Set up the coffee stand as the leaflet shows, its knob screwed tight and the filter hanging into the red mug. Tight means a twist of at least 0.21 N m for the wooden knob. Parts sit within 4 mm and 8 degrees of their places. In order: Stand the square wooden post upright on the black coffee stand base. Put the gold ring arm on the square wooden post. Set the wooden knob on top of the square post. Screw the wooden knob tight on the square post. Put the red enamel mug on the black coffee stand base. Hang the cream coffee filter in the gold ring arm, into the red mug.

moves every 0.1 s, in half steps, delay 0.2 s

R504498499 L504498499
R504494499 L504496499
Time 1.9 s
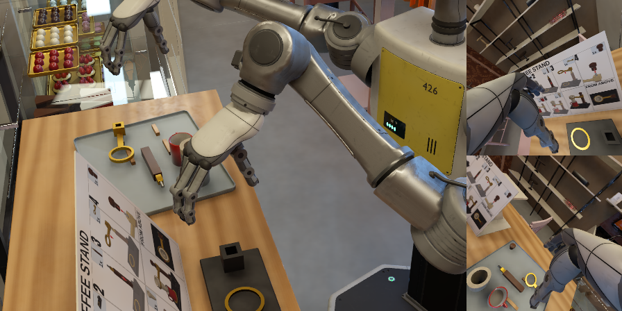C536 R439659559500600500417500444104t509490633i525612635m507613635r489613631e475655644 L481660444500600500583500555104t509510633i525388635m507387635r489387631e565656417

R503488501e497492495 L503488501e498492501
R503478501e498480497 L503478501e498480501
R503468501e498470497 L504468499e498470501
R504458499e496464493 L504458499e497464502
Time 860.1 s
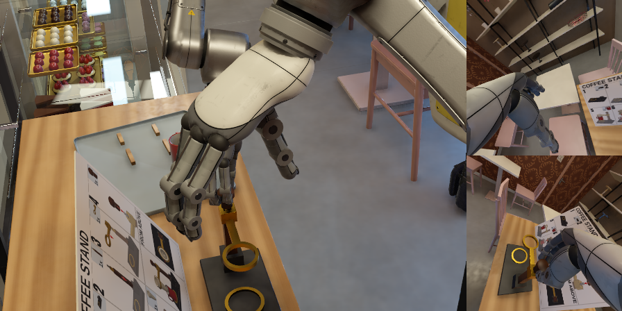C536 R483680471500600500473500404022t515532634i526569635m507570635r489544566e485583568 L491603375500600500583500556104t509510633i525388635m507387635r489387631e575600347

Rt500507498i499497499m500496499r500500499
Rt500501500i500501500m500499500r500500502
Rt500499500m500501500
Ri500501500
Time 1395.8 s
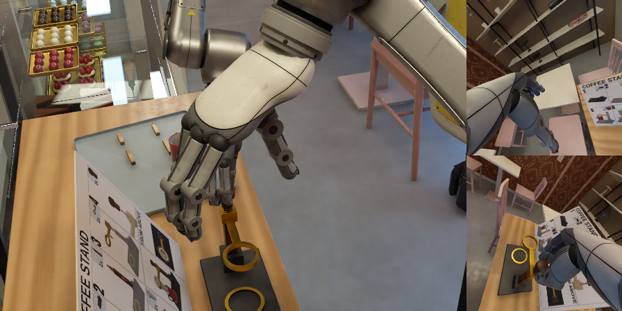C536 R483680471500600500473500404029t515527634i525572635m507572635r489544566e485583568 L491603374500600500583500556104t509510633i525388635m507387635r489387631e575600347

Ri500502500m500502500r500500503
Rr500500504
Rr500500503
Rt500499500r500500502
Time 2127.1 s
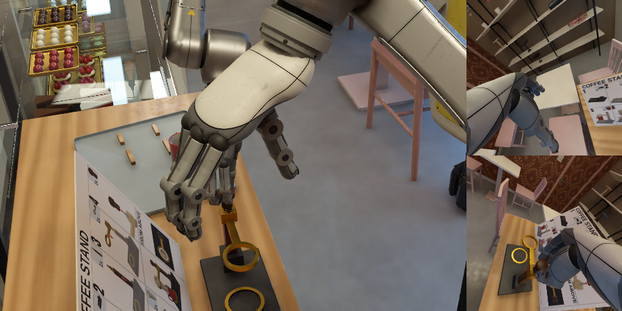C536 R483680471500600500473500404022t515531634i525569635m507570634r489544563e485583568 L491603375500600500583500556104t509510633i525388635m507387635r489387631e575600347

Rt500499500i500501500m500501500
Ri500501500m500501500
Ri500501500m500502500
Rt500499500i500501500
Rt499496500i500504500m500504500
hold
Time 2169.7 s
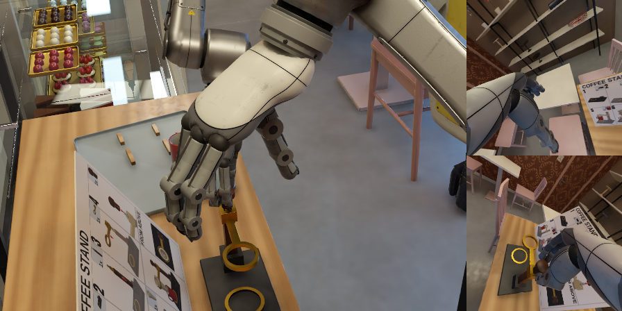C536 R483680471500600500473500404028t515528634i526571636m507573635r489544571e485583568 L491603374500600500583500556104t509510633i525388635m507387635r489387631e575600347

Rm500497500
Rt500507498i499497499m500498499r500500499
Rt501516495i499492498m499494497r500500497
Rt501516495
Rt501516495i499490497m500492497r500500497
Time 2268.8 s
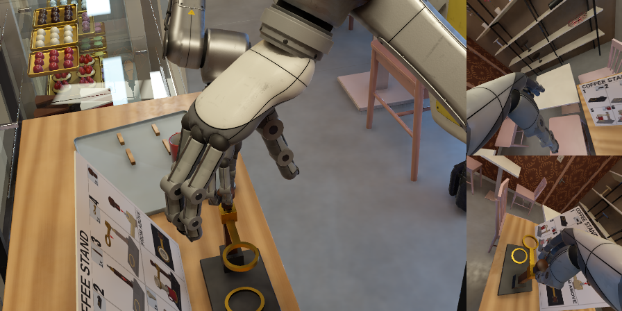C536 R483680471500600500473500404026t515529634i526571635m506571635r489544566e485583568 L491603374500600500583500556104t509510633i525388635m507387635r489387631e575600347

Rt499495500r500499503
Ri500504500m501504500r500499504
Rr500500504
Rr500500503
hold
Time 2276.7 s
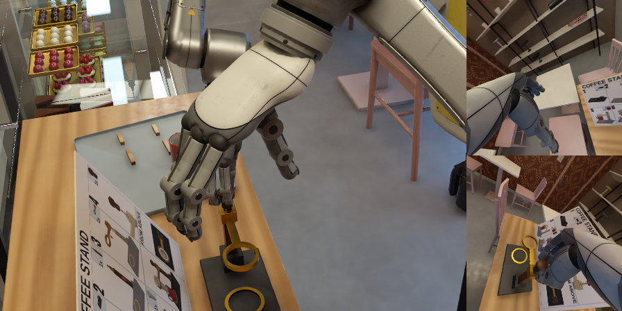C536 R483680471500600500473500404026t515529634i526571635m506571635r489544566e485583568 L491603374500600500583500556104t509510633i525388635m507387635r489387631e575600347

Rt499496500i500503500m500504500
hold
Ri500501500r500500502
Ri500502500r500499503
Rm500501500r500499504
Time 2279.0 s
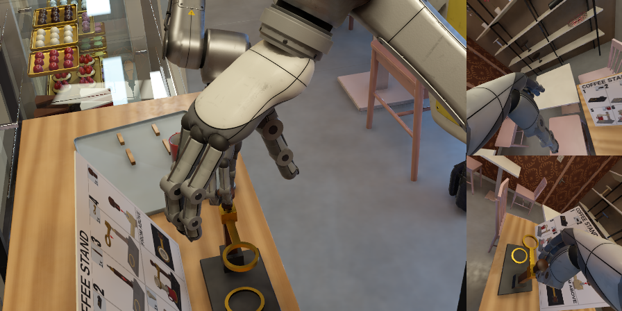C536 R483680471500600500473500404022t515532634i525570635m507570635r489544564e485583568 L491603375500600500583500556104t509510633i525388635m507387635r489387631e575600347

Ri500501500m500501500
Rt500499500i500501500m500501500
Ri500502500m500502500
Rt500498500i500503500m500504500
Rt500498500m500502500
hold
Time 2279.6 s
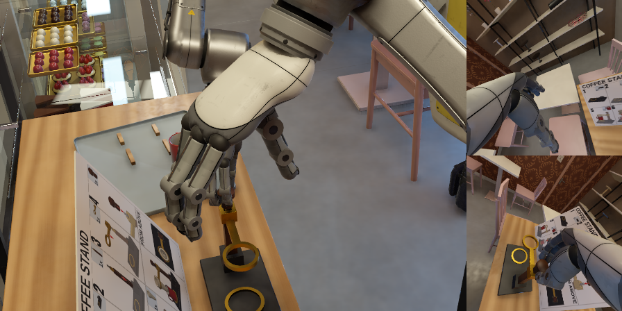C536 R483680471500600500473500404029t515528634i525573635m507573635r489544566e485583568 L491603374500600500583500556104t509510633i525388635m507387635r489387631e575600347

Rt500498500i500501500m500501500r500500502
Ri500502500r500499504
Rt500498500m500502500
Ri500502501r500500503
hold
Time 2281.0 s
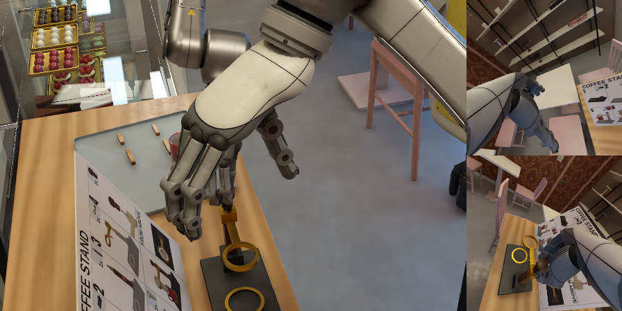C536 R483680471500600500473500404022t516532634i526569635m507570634r489543569e485583568 L491603375500600500583500556104t509510633i525388635m507387635r489387631e575600347

Rt502522493i498489497r500500497
Rt502522493r500500497
Rt501522493r500501497
Rt501521493i499490497m500491497r500501497
Rt500511497i499495499m500495499r500500499
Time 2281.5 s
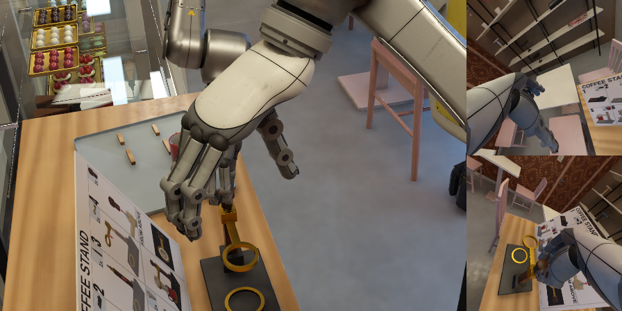C536 R483680471500600500473500404022t516532634i525569635m506570634r489544565e485583568 L491603375500600500583500556104t509510633i525388635m507387635r489387631e575600347

Rt500501500i499500500m500499500r500499502
Rt500499500i500501500m500501500
hold
Rt500500499i500501500m500501500
Ri500501500m500501500
Rt500497500i500504500m500505500
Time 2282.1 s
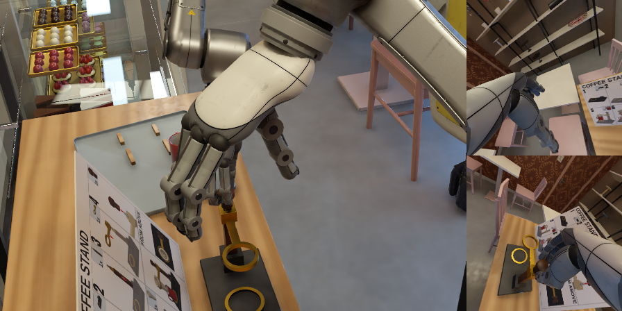C536 R483680471500600500473500404026t515529634i525571635m506572635r489543565e485583568 L491603374500600500583500556104t509510633i525388635m507387635r489387631e575600347

Rt499496500
Rm500502500
Ri500502500m500501500r500500502
Rr500500504
Rr500500505
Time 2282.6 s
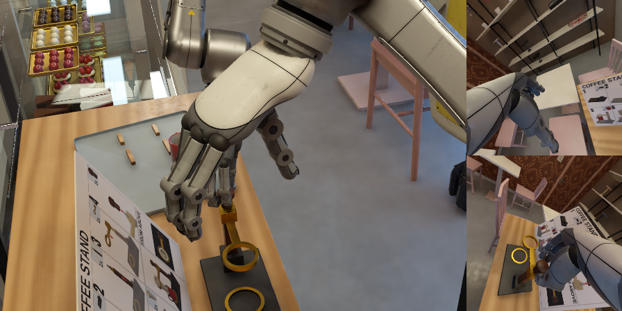C536 R483680471500600500473500404034t514525634i525575635m506575635r489543566e485583568 L491603374500600500583500556104t509510633i525388635m507387635r489387631e575600347

Ri500501500m501501500
Rr500500502
Rt500502500i500497500m501497500r500500501
Rt501504500i500496500m500496500
Ri500496500m500496500
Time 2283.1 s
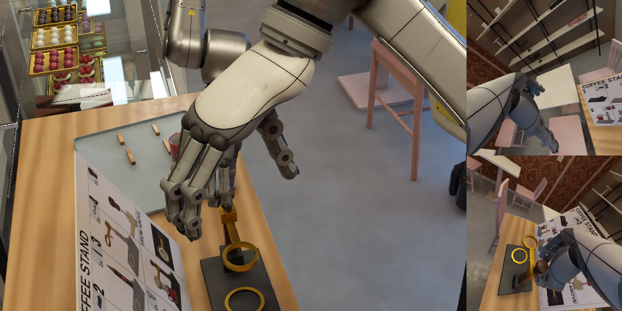C536 R483680471500600500473500404035t514525634i525576635m507577635r489543571e485583568 L491603374500600500583500556104t509510633i525388635m507387635r489387631e575600347

Ri500496500m500496500
Rt500502500i500496500m500496500
Rt500503500
Rt500499500i500501500m499500500
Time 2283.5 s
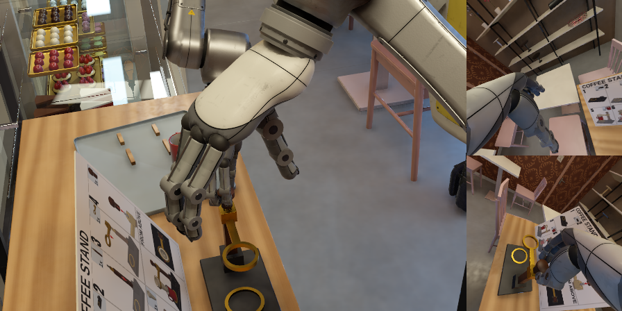C536 R483680471500600500473500404027t515529634i525571635m507572635r489543571e485583568 L491603375500600500583500556104t509510633i525388635m507387635r489387631e575600347

Rt500508498i499497499m500496498r500500499
Rt501517495i499492498m500492497r500500497
Rt502523493i499489497m500489496
Rt502521493r500500497
Rt501510497i499495498m500495498r500500499
Rt500499500i499501500m500501500r500500502
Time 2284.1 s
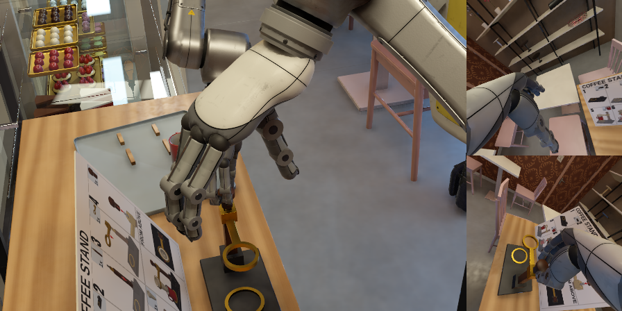C536 R483680471500600500473500404022t515531633i526569635m507569635r489543568e485583568 L491603375500600500583500556104t509510633i525388635m507387635r489387631e575600347

Rt500499500
Rt500499500i500501500m500501500
Rt500499500i500501500m500501500
Rt500499500i500502500m500502500
Rt499497500i500503500m500504500
Rm500503500
Ri500504500m500503500
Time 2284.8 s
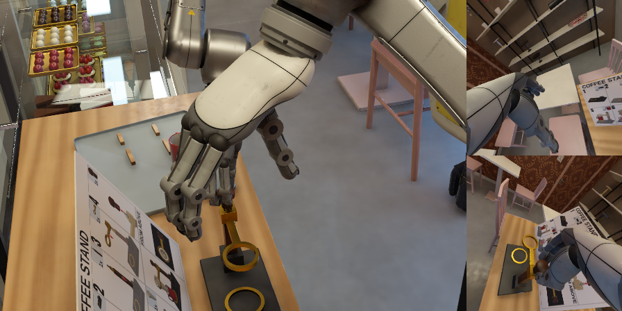C536 R483680471500600500473500404029t515528633i525572635m507573635r489543570e485583568 L491603374500600500583500556104t509510633i525388635m507387635r489387631e575600347

Rr500500501
hold
Rm500501500
Ri500501500
hold
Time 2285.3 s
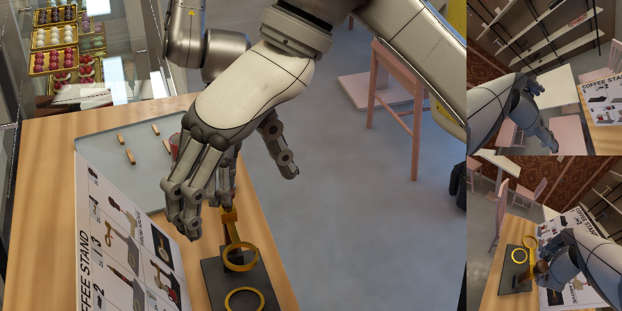C536 R483680471500600500473500404035t515526633i525577635m507576635r489543571e485583568 L491603374500600500583500556104t509510633i525388635m507387635r489387631e575600347

Rt500502500i500498500m500497500
Rt500503501i500496500m500496500
Rm500496500
Rt500503500i500496500m500496500
Rt501504500i500496500m500496500
Rt500502500i500499500m500499500
Rt501508498i500498499m499497499r500500499
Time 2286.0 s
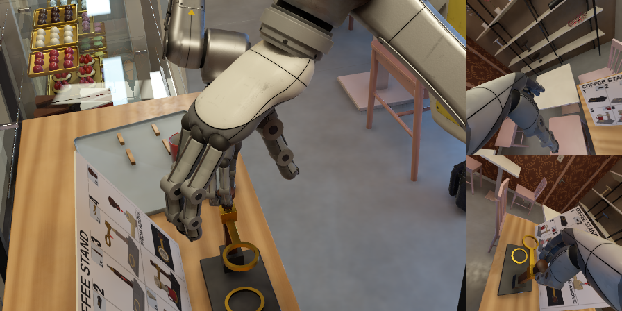C536 R483680471500600500473500404028t515528634i525572635m507572635r489543571e485583568 L491603374500600500583500556104t509510633i525388635m507387635r489387631e575600347

Rt501514496i499496499m499495498r500500497
Rt501517495i499494498m499493497
Rt501517495i499493498m500492497r500500497
Rt501515496r500500497
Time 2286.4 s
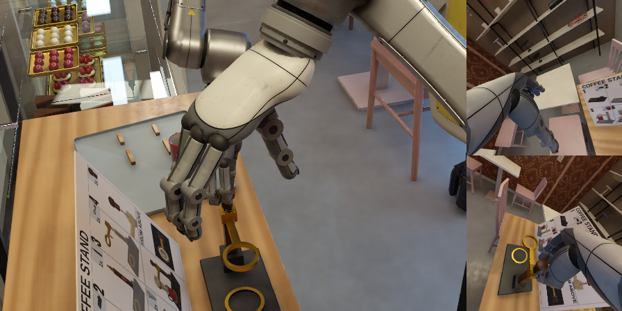C536 R483680471500600500473500404022t516532634i525570635m506570635r489543568e485583568 L491603375500600500583500556104t509510633i525388635m507387635r489387631e575600347

Rt501515496r500500497
Rt501515496r500500497
Rt501515496r500501497
Rt500515496r500501497
Rt500508498i500497499m500496499r500500499
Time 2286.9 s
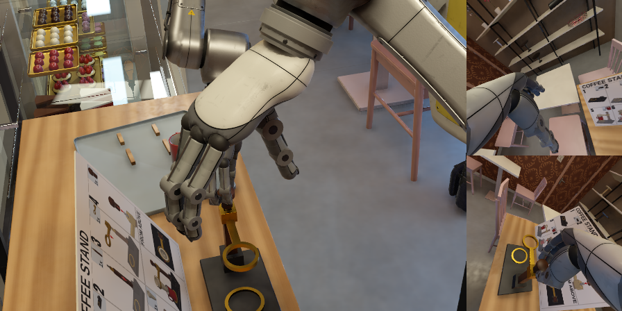C536 R483680471500600500473500404022t515532634i525570635m507570635r489543565e485583568 L491603375500600500583500556104t509510633i525388635m507387635r489387631e575600347

Rt500500499i500499500m500499500r500499502
Rt500499500i500501500m500501500
hold
Rt500500501i500502500m500501500
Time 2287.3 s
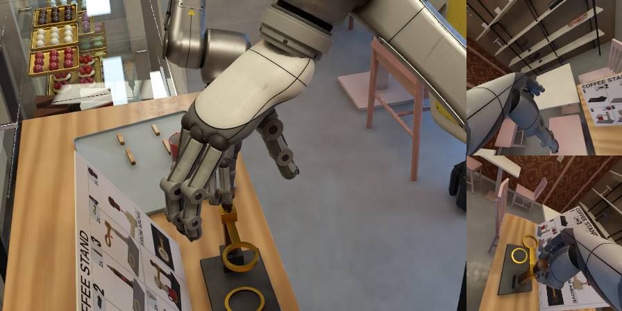C536 R483680471500600500473500404025t515529634i525571635m507571635r489543565e485583568 L491603374500600500583500556104t509510633i525388635m507387635r489387631e575600347

Rt500499500m500502500
Rt500497500i500504500m500505500
Ri500502500m500504500
Rt500497500r500500501
Ri500501500m500501500r500500504
Ri500502500r500500505
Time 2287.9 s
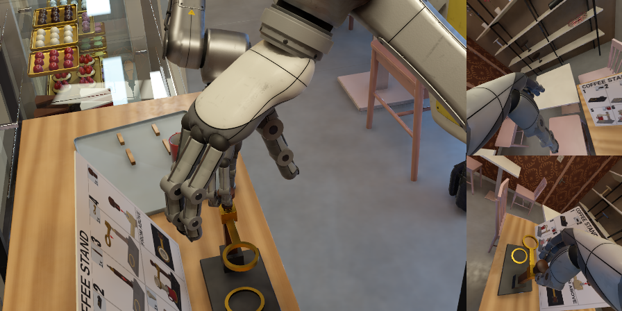C536 R483680471500600500473500404033t515526634i525574635m507575635r489543565e485583568 L491603374500600500583500556104t509510633i525388635m507387635r489387631e575600347

Ri500502501m500501500
Rr500500503
hold
Rt501503500i500498500m500497500
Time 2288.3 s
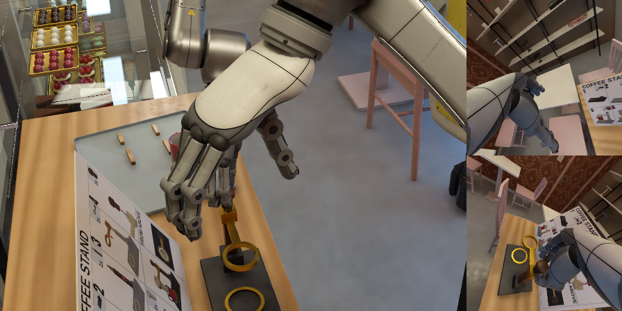C536 R483680471500600500473500404035t514525634i525576636m507576635r489543571e485583568 L491603375500600500583500556104t509510633i525388635m507387635r489387631e575600347

Rt501505500i500494500m500496500
Rm500496500
Rt501504500i500495500m500496500
Rt500499500i500499500m500501500
Rt500506498i500496498m500498499r500500499
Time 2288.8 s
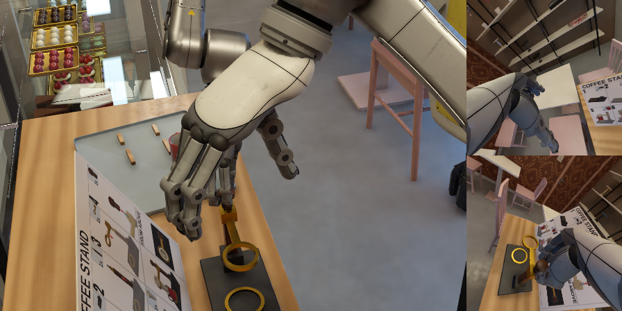C536 R483680471500600500473500404027t515529634i525571636m507572635r489543571e485583568 L491603375500600500583500556104t509510633i525388635m507387635r489387631e575600347

Rt501515496i499492498m500494498r500500497
Rt501516496i499492498m500493498
Rt501515496r500500497
Rt501516496i499491498m500494498r500500497
Rt501515496r500500497
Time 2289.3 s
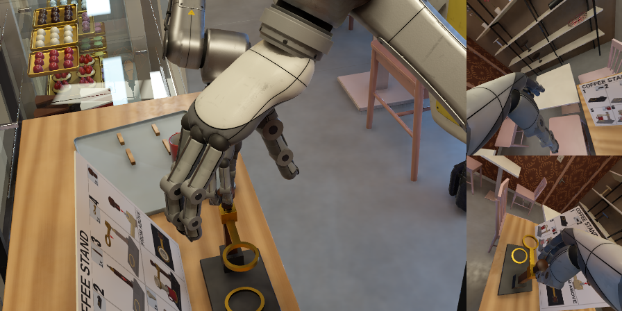C536 R483680471500600500473500404022t515531634i526569635m507570634r489543568e485583568 L491603375500600500583500556104t509510633i525388635m507387635r489387631e575600347

Rt501515496r500500497
Rt501514496i498492497r500501497
Rt500507498i499496499m500497499r500500499
Rt500501500i500501500m500501500r500500502
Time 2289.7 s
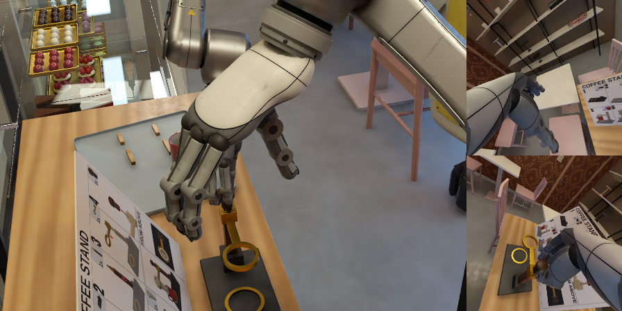C536 R483680471500600500473500404022t515531634i526569635m507570634r489544564e485583568 L491603374500600500583500556104t509510633i525388635m507387635r489387631e575600347

Rt500499500
Ri500501500m500501500
Ri500501500m500501500
Rt500499500i500501500m500501500
Rt499496500i500505500m500505500
Rt499494500i500506500m500505500r500500503
Rt499496500r500500504
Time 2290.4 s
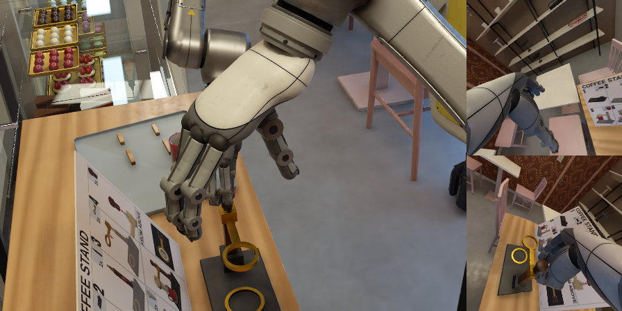C536 R483680471500600500473500404026t515529634i526571636m507572635r489543566e485583568 L491603374500600500583500556104t509510633i525388635m507387635r489387631e575600347

Rt500499500r500500504
hold
Rm500500501
Rr500500501
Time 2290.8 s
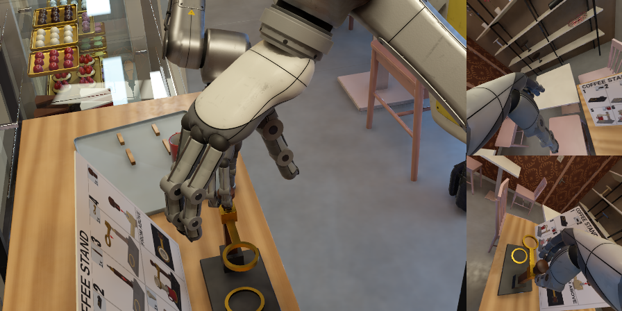C536 R483680471500600500473500404037t514524634i526577636m507577635r489543570e485583568 L491603374500600500583500556104t509510633i525388635m507387635r489387631e575600347

hold
Rt501503500i500495500m500497500
Rt501504501i500494500m500494500
Ri500494500
Rt501504500i500496500m500494500
Ri499497499m500498499
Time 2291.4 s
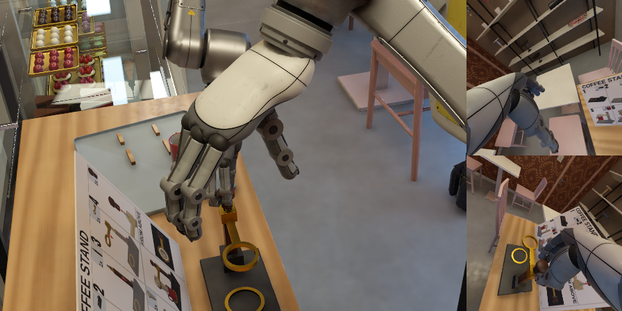C536 R483680471500600500473500404029t515528634i526572636m507573636r489543571e485583568 L491603374500600500583500556104t509510633i525388635m507387635r489387631e575600347

Rt501512497i499494498m500494498r500500498
Rt502518495i498491498m500492497r500500497
Rt501514496i499493498m500493497r500500497
Rt501513497m499494498r500500497
Rt501511497i499494498r500500497
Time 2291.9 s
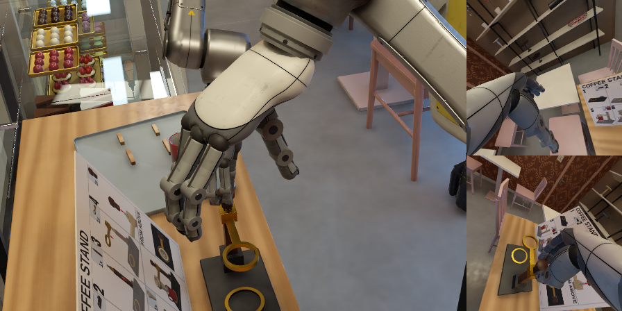C536 R483680471500600500473500404022t515531634i526568635m507570635r489543568e485583568 L491603375500600500583500556104t509510633i525388635m507387635r489387631e575600347

Rt500511497m500495498r500500497
Rt500510498i499495499r500500497
Rt500510498m500496499r500501497
Rt500505499i500498499m500498499r500500499
Rt500501500i500500499m499500500r500500502
